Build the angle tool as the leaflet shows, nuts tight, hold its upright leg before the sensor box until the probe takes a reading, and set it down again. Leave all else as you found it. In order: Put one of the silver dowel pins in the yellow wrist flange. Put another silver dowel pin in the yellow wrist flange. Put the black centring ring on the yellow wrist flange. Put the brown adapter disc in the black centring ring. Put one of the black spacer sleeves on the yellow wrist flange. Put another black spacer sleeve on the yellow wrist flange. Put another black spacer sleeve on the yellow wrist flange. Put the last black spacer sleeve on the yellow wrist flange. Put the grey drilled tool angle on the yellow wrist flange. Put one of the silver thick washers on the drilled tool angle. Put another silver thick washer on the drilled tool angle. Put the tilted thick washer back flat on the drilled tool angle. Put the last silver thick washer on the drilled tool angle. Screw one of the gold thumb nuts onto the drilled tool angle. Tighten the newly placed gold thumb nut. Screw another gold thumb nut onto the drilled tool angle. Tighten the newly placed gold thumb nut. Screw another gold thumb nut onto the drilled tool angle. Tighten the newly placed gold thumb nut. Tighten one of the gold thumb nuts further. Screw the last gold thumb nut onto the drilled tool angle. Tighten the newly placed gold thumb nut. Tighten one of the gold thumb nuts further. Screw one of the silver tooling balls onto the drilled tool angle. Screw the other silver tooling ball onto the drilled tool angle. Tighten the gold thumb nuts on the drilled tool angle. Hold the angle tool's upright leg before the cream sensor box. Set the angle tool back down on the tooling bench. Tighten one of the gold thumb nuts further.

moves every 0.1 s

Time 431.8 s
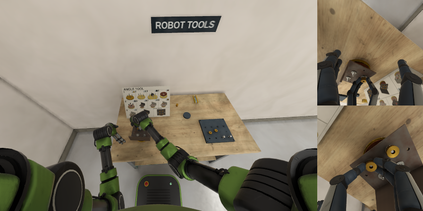C551 R456703351500600500583500444018t500482645i512517646m488517646e527649275 L422698335522597514449500586126t500575645i512426647m488426647e448658232 E500552

Rt500497500i500503500m500503500
R502501499t500496500i500504500m500504500
Rt500494500i500505500m500505500
hold
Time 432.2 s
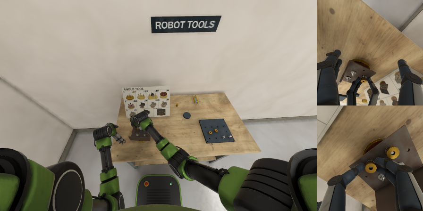C551 R456704351500600500583500444026t500478645i512521646m488522646e527649275 L422698334522597513449500586126t500575645i512426647m488426647e448658232 E500552

hold
hold
R501499499500499500500
R500499499500493500500i500501500
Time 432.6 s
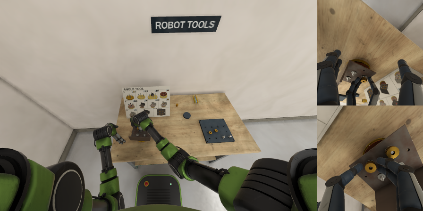C551 R456704350500600500583500444032t500475645i512523646m488524646e527649275 L422698334522597513449500586126t500575645i512426647m488426647e448658232 E500552

R500499499500484500500
R500499498500471500500
R500498498500458500500
R500498497500446500500
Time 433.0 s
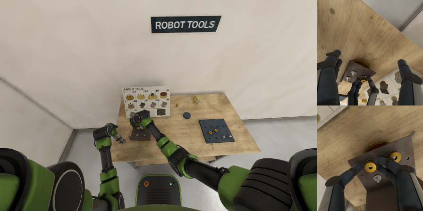C551 R456704350501600500596499473032t500475645i512524646m488524646e527648277 L422698334522597514449500586126t500575645i512426647m488426647e448658232 E500552

R499499497499438500500
R499498498499434501500
R500498498499432501500
R500498498499431501500
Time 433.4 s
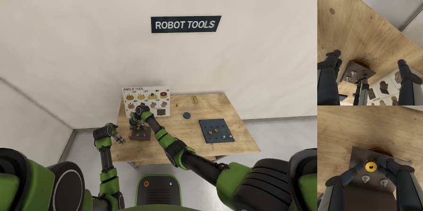C551 R455704350501600501594499534032t500475645i512524646m488524646e523642286 L422698334522597514449500586126t500575645i512426647m488426647e448658232 E500552

R501499498499431501500
R501499498499435501500
R501498497499441500500
R502498497499452500500
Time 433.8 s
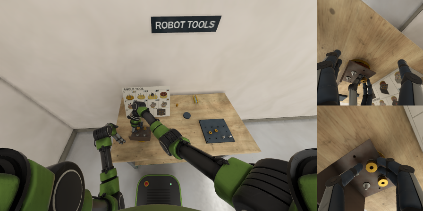C551 R455704349500600501542499591032t500475645i512524646m488524646e515632296 L422698334522597513449500586126t500575645i512426647m488426647e448658231 E500552

R502498498499464500500
R502499498499478500500
hold
hold
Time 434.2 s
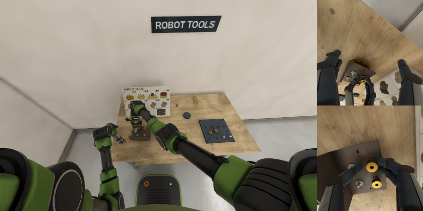C551 R456704349500600500518500598032t500475645i512524646m488524646e510625300 L422698334522597513449500586126t500575645i512426647m488426647e448658231 E500552

hold
hold
Rt500504500i500497500m500497500
Rm500496500
Rt500504501i500496501
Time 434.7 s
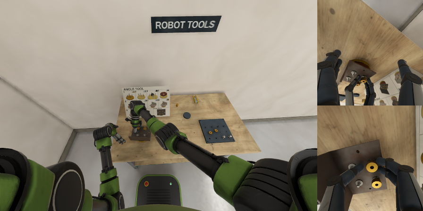C551 R456704349500600500517500598028t500477645i512522646m488522646e510625300 L422698334522597513449500586126t500575645i512426647m488426647e448658231 E500552

Rt500504501i500496501m500496501
Rt500505500i500496500m500496500
R501499499t500506500i500499500m500496501
Rt500506500m500501500
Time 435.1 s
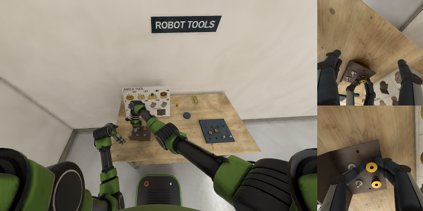C551 R456704349500600500518500598020t500483646i512520647m488519647e510625300 L422698334522597513449500586126t500575645i512426647m488426647e448658231 E500552

Rt500501499i500498499m500499499
Rt500504498i500495499m500496498
Rt500506497i500493498m500492498
R501499499500501500500t500508497i500492498m500492498
R501499499500505500500t500505498i500495499m500495499
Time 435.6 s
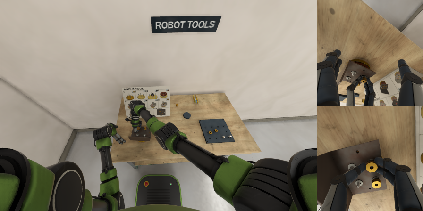C551 R456704349500600500518500598017t500484645i512518647m488518646e510624300 L422698334522597513449500586126t500575645i512426647m488426647e448658231 E500552

R501499499500512500500
R501499499501521500500
R501499499501530500500i500495498
R500499499500539500500
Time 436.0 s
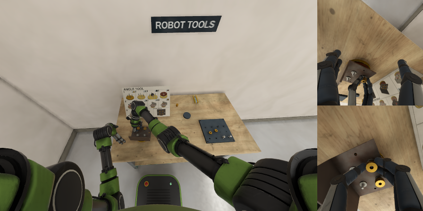C551 R456704349501600501540499592017t500484645i512518647m488518647e513629298 L422698334522597513449500586126t500575645i512426647m488426647e448658231 E500552

R500498500500545501500
R500498500500549501500
R501498499500550501500
R501498499500551501500
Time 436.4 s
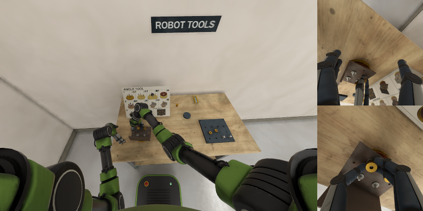C551 R455704350501600500580499559017t500483645i512518646m488518647e519637291 L422698334522597513449500586126t500575645i512426647m488426647e448658231 E500552

R501498499500551501500
R501498500501551501500t500507497m500495498
R501498501501551500500t500508497i500494498m500494498
R501499501501550500500t500509497
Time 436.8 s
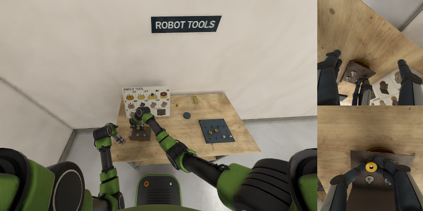C551 R455704350501600500600499508017t500483645i512518646m488517646e525644283 L422698334522597513449500586126t500575645i512426647m488426647e448658231 E500552

R501499501501550500500
R502499500501547500500
R501499500501543500500
R502498500501534501500
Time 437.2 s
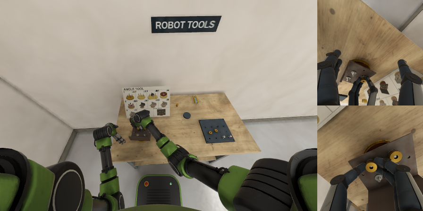C551 R456704350501600499591499458017t500484645i512518646m488517646e527648277 L422698334522597513449500586126t500575645i512426647m488426647e448658232 E500552

R501498500501526500500
R502498500501516500500
hold
hold
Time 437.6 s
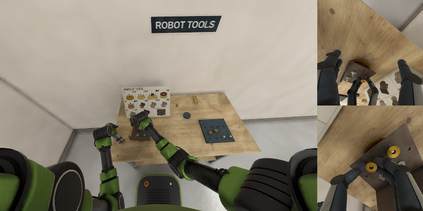C551 R456704350500600500582500443017t500484645i512518646m488517646e527649275 L422698334522597513449500586126t500575645i512426647m488426647e448658232 E500552

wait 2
Rt500507498i500496499m500496499
R501499499t500502500i500499500m500499500
Rt500499500i500501500m500501500
Rt500498500i500502500m500502500
Rt500497500i500503500m500503500
Rt500496500i500504500m500504500
